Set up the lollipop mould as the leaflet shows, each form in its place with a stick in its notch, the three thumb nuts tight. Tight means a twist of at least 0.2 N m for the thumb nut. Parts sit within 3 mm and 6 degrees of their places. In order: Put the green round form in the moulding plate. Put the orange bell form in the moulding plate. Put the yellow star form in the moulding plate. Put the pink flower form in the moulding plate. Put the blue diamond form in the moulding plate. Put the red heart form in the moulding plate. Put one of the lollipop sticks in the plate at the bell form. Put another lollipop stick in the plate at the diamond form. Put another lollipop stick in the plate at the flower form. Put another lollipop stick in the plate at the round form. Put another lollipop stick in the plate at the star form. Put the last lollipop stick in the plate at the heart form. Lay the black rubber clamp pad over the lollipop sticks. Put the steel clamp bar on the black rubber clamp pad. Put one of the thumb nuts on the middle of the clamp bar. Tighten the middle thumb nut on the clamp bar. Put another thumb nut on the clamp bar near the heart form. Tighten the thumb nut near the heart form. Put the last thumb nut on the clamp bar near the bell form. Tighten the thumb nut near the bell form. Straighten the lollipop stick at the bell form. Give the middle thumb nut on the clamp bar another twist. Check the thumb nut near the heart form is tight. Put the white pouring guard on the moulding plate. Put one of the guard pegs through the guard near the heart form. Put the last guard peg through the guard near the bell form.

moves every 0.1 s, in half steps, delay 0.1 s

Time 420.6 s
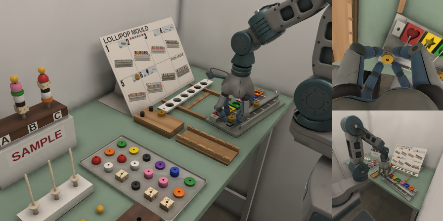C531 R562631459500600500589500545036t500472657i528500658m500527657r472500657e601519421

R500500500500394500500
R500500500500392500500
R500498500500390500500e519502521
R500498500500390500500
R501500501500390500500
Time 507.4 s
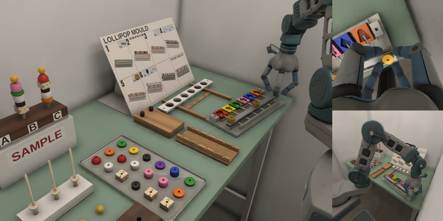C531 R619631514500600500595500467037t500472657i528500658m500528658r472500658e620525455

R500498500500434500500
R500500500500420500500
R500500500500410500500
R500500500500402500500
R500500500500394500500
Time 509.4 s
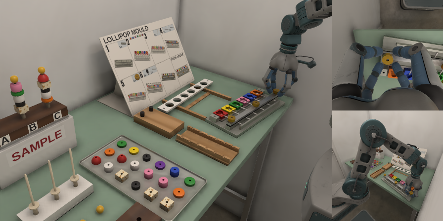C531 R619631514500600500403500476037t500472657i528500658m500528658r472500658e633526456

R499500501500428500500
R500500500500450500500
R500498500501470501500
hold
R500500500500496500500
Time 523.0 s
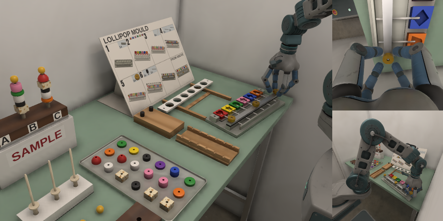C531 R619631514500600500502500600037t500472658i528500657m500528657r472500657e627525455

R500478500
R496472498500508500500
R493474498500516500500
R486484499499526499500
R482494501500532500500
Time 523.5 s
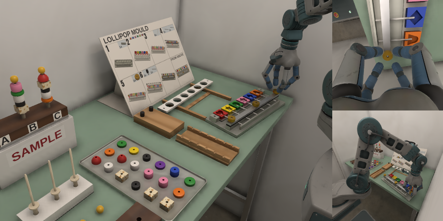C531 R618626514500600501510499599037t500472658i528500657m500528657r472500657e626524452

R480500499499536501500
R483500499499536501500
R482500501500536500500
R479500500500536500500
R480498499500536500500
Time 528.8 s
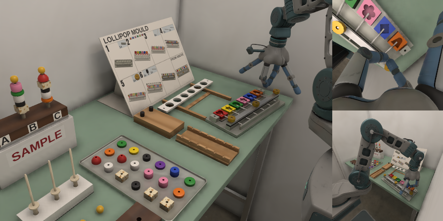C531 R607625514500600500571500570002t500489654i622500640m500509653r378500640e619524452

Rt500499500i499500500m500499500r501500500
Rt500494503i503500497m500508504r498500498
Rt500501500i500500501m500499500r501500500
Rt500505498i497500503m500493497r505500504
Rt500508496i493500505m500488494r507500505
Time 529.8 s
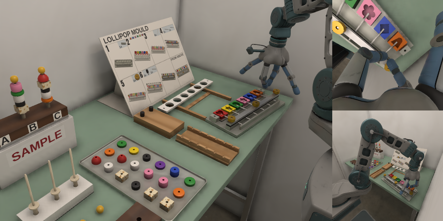C531 R607625514500600500571500570009t500485657i621500640m500513656r379500641e619524452

R501520501i501500500
R501520501i501500500
R501520501
R500516500
R500514500
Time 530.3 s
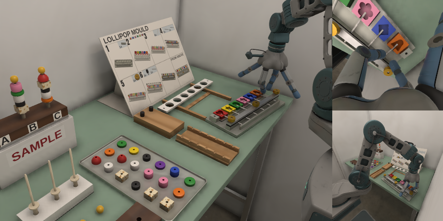C531 R608631514500600500571500570018t500481657i624500638m500518658r375500638e618525455

R500512500
R500510500
hold
R500502500
hold
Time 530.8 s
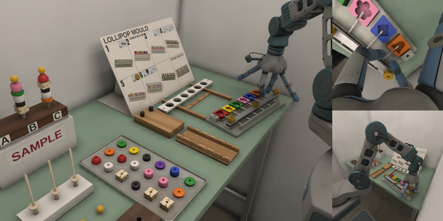C531 R608634514500600500571500570018t500481657i624500638m500518658r375500638e618526457

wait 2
R500506500
R500512500
R500514500
R500512500
R500510500
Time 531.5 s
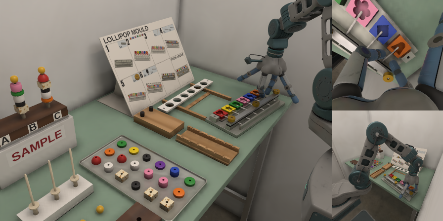C531 R608636514500600500571500570018t500481657i624500638m500518658r375500638e618527458

R500508500
R500506500
R500506500
hold
hold
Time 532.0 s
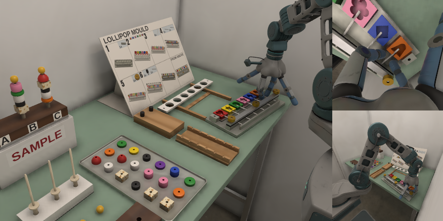C531 R608638514500600500571500570018t500481657i624500638m500518658r375500638e618528459

hold
Rt500505500m500495500
hold
Rt500505500m500495500
Rt500505500m500494500
Rt500505500m500495500
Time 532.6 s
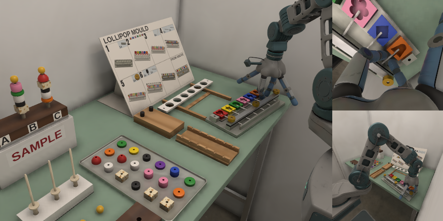C531 R608638514500600500571500570009t500486658i624500638m500514658r375500638e618528459

Rt500505500m500494500
Rt500506500m500494500
Rt500503498m500495497r501500501
Rt500506495i497500503m500490493r504500503
Rt500509494i493500506m500485490r507500506
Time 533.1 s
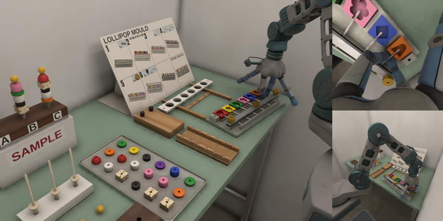C531 R608638514500600500571500570000t500491658i624500638m500510659r376500638e618528459

Rt500508495i493500506m500486491
Rt500509495i493500506r507500505
Ri493500505r507500505
Ri493500505r507500505
Rt500508496i493500505r507500505
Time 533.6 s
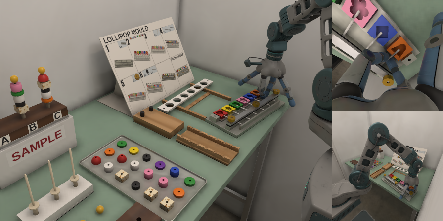C531 R608638514500600500571500570000t500491657i614500647m500509657r386500646e618528459

Ri493500505r507500505
R501500499i493500505r507500504
Ri496500502m500487493r507500504
R503500497i501500500r508500504
Ri504500498r508500504
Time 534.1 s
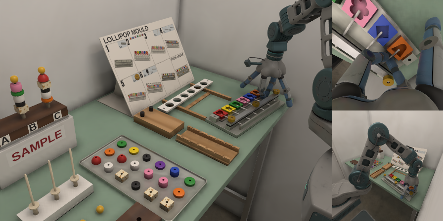C531 R608638514500600500571500570000t500491657i606500653m500509657r396500652e618527459

R501500499
hold
hold
Rt500504498m500493496r499500500
Rt500500499i499500500m500501500
Rt500498500m500502500
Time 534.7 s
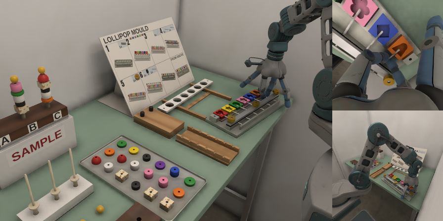C531 R608638514500600500571500570000t500490657i609500650m500510657r402500656e618527459

Rt500496500m500504500
Rt500491500i504500498m500508499r493500496
Ri510500493m500508500r486500492
Ri512500491r482500488
Rm500502500r486500490
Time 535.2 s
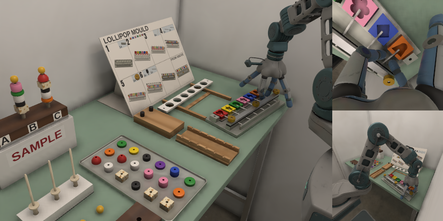C531 R608638514500600500571500570017t500482657i614500647m500518657r393500651e618527459

Ri507500494r488500490
Ri505500496r492500493
Rr495500496
Ri502500498
hold
R501496499i501500499r499500499
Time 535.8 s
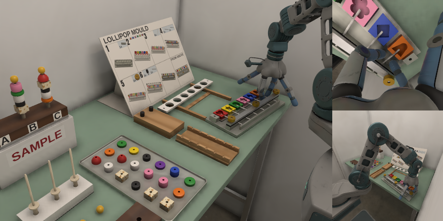C531 R608638514500600500571500570019t500481657i623500639m500518657r377500639e618527459

R501490499
R500482500r499500499
R500472500
R499462499
R497454497
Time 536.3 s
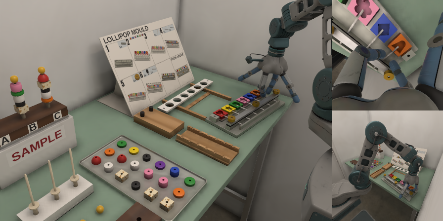C531 R608632514500600500571500570019t500481657i624500638m500518657r376500638e618526455

R493456490
R484464477
R471476459
R462488443500498500500
R458496436
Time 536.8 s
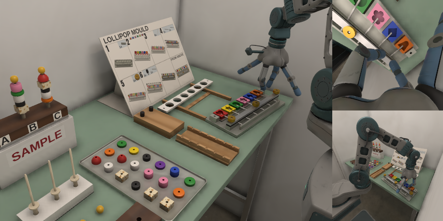C531 R604624507500600500571500570019t500481657i624500638m500518657r376500638e618522448

R459496437499498499500e494490454
R463496444
R470498452
R474500459499498501500
R476500468
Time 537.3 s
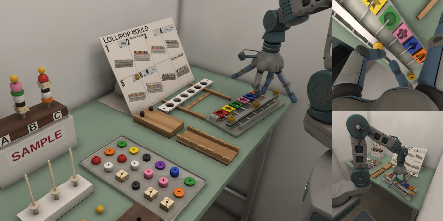C531 R593623491500600500570500571019t500481657i624500638m500518657r376500638e615520434

R484498477
R488500484
R493500490
hold
hold
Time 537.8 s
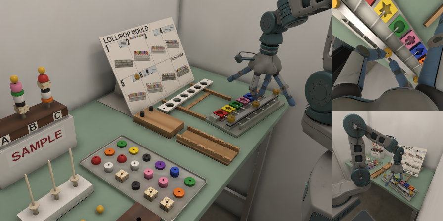C531 R591623487500600500570500572019t500481657i624500638m500518657r376500638e614519431

hold
Rt500497502i499500501m500504502r501500501
Rt500479507i492500507m500522507r508500507
Rt500457507i481500514m500547507r519500514
Rt500445502i475500516m500558502r526500517
Rt500452496i477500513m500556494r523500514
Rt500466492
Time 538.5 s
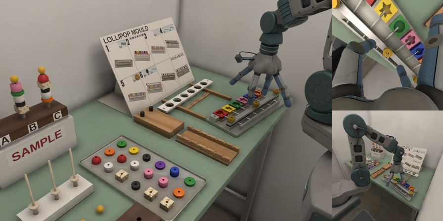C531 R591623487500600500570500571116t500432664i604500653m500566664r396500652e614519431

Rr507500503
Rt500492497
hold
R500502500t500513500i487500500m500489500r512500500
R500504500t500513500r512500500
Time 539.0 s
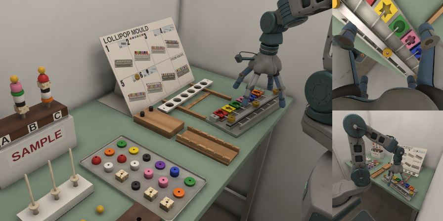C531 R591623487500600500570500572161t500407657i594500657m500593658r407500658e614519431

R500506500t500511500i489500500m500489500r511500500
R500506497t500511499i489500499m500490499r510500499
R500508497t500512500i489500500m500490499r511500500
R500508500t500512500i489500500m500490500r511500500
R500506500t500513500i488500500m500489500r512500500
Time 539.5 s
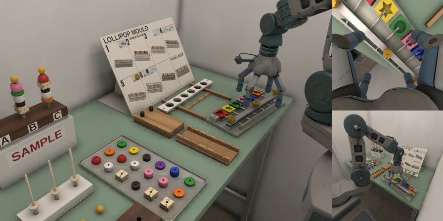C531 R591625487500600500570500572127t500429657i574500658m500574658r425500658e614519432

R500506500t500512500i488500500m500488500r511500500
Rt500512500i489500500m500489500r511500500
R500502500t500512500i488500500m500489500r511500500
Rt500512500i488500500m500489500r511500500
Rt500512500i488500500m500488500r512500500
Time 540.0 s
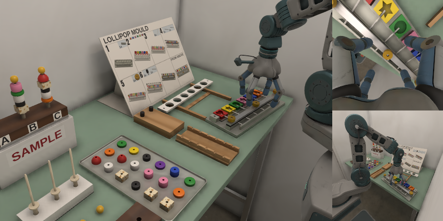C531 R591626487500600500570500571096t500446657i559500658m500560658r440500658e614519433

Rt500512500i488500500m500488500r512500500
Rt500512500i488500500m500488500r512500500
Rt500512500i487500500m500487500r513500500
Rt500511500i487500500m500487500r513500500
Rt500505500i487500500m500487500r513500500
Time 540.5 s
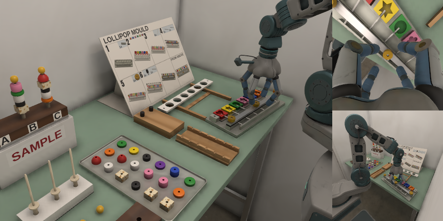C531 R591626487500600500570500572056t500467658i540500658m500541658r459500658e614519433

Ri498500499m500497499r503500499
Rt500505499i494500498m500493498r507500498
Rt500502500i496500500m500495500r505500500
R500506500t500503499i494500499m500494499r506500499
R500512500t500505498i490500497m500490497r510500497
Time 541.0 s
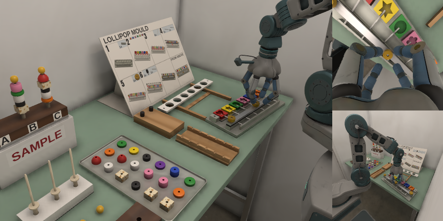C531 R591626487500600500570500572039t500473657i530500657m500531657r470500657e614519433

R500514500t500499500i499500500m500499500r501500500
R500514500i502500501m500501501r499500501
R500514500i504500502
R500512500
R500508500
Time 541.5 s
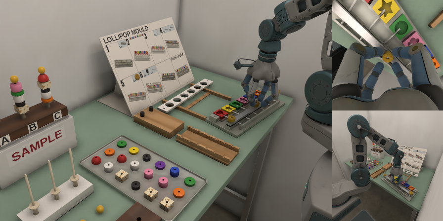C531 R591630487500600500570500571036t500473657i527500657m500527657r473500657e613520435

R500506500
hold
hold
hold
Rt500504500i495500500m500496500r504500500
hold
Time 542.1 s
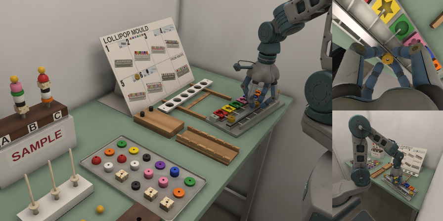C531 R591631487500600500570500572035t500473657i527500657m500527657r473500657e612520436

Rt500504500m500496500r504500500
Rt500504500i495500500m500496500r504500500
Rt500504500i495500500m500496500r504500500
Rt500504500m500496500r504500500
Rt500499500i501500500m500496500r504500500
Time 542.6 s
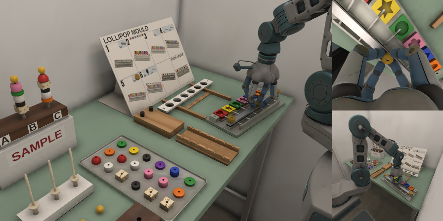C531 R591631487500600500570500572024t500479658i521500658m500521658r479500658e612520436

Rt500503499i493500497m500495498r506500498
Rt500511494i481500490m500483491r517500491
Rt500515492i476500487m500479488r521500488
Rt500514493
Rt500515493i475500486m500477487r523500487
Rt500516492i473500484m500475485r526500485
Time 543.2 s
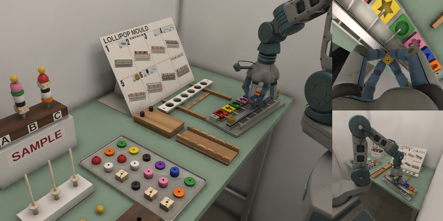C531 R591631487500600500570500572020t500481656i520500657m500519657r481500657e612520436

Rt500518490i470500481m500472482r528500482
hold
R500498500500510500500
R500498500500526500500
R500498500500538500500t500516492i474500484m500476485r525500485
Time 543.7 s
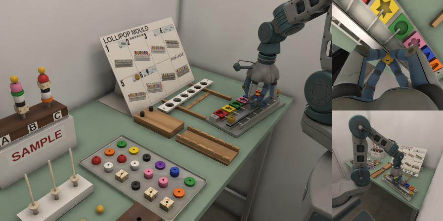C531 R591631487500600500576500565019t500481656i519500657m500519656r481500657e612520436

R500498500500542500500t500512494i479500488m500481489r520500489
R500498500500544500500
R500500500500544500500t500513494i477500488m500479489r521500488
R500500500500544500500t500515492i474500485m500476486r524500485
R500500500501544499500t500517491i472500483m500473484r527500483
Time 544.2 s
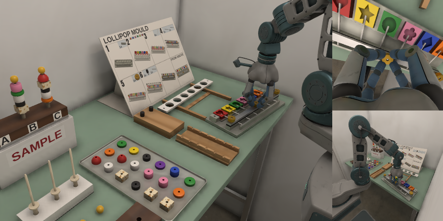C531 R591631487500600500594500535020t500481656i519500657m500519657r481500657e610520435

R500500500501538499500t500518490i470500481m500472482r528500482
R500498500500526500500
R500498500500516500500
hold
hold
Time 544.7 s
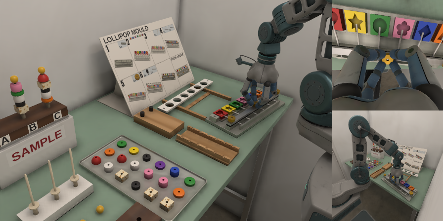C531 R591631487500600500599500511020t500481656i519500657m500519656r481500657e609520434

R500500500500512500500
R500498500500524500500
R500498500500530500500
R500500500500528500500
R500500500500520500500
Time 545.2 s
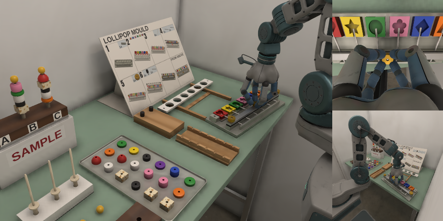C531 R591631487500600500600500496020t500481656i519500657m500519656r481500657e608520434

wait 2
Rt500513493i477500487m501478488r522500487
Rt500505498i492500496m500492496r508500496
Rt500499500i501500500m500501500r499500500
Rt500497500i503500500m500503500r497500500
Rt500495500i505500500m500505500r495500500
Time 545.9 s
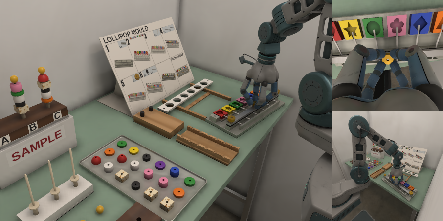C531 R590631487500600500600500490024t500478657i522500657m500522657r478500657e607520434

Rt500494500i507500500m500506500r494500500
Rt500495501r494500500
Ri503500500r497500500
hold
hold
R500492500
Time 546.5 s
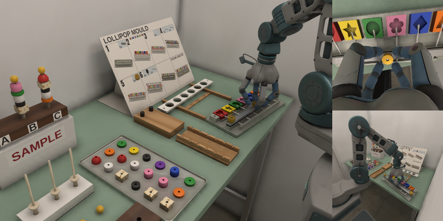C531 R591631487500600500599500490036t500472657i528500657m500527657r472500657e607520434

R500484500
R500474500
R497468497
R491472490500494500500
R482480484500486500500
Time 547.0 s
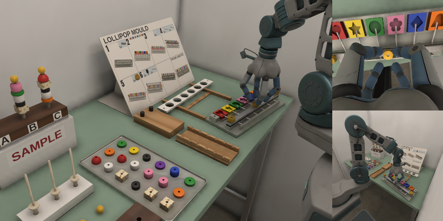C531 R590625486500600501600500491036t500472657i528500657m500528657r472500657e609519429

R474490475497478500500
R467498470497472500500
R465500467500470500500
R465500467500472500500
R468500467500474500500
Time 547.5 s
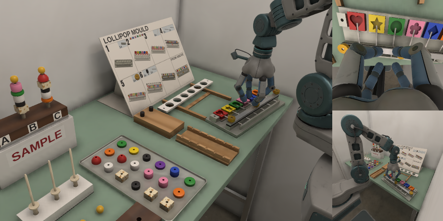C531 R581624478500600500599500515036t500472657i528500657m500528657r472500657e607519424

R470500470500474500500
R470500470500474500500
R472502472499476501500
R473500473499478501500e503498494
R474500475500478500500
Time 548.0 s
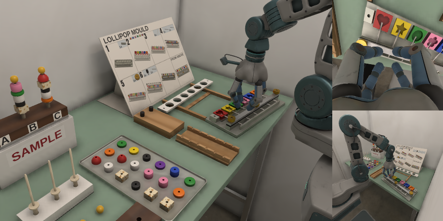C531 R574624471500600500593500536036t500472657i528500657m500528657r472500657e606519420

R476500476500480500500
R476500476500480500500
R478500479500482500500
R480500481500482500500
R480500481499484501500
